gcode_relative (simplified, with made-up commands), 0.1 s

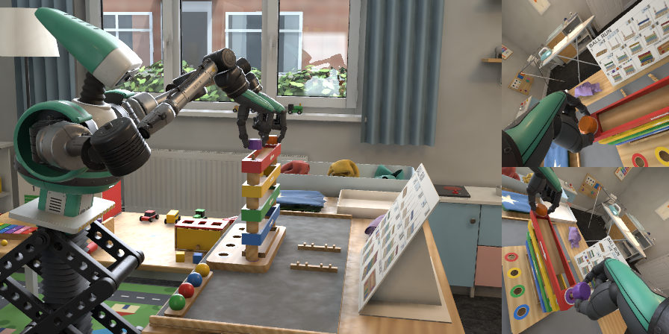R 526 -95 335, 0 0 -100, 82 57 0, 18, tips 15 23 124, 15 68 126, 7 45 63, -10 43 56, -22 42 51. L 536 184 307, 0 0 -100, -100 -9 0, 17, tips 11 -24 124, 20 -67 125, 7 -45 70, -10 -42 62, -22 -41 56. Base. Camera 731 -1541 549, -14 97 -19, 99 15 1

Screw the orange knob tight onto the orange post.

T1 G91 G1 X0.0 Y0.0 Z0.0 A0.0 B0.0 C0.0 S2.6
T2 G91 G1 X0.0 Y0.0 Z0.0 A0.0 B0.0 C0.0 S0.0
T2 M100 (thumb) -0.9 -1.4 0.1
T2 M100 (index) 1.1 1.7 1.0
